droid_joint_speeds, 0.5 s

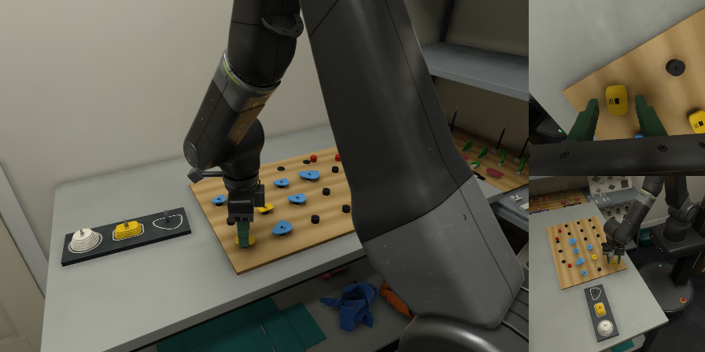R joints -21 42 99 0 39 -48, 496 94 45, 0 0 -100, 93 -36 0, 45. Torso joints 447. Base. Camera -32 250 519, 80 -31 -52, -37 -93 -2

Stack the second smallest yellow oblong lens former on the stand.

[0.00, 0.05, 0.00, 0.00, -0.05, -0.01, 0.59, 0.000, 0.000, 0.000, 0.000]
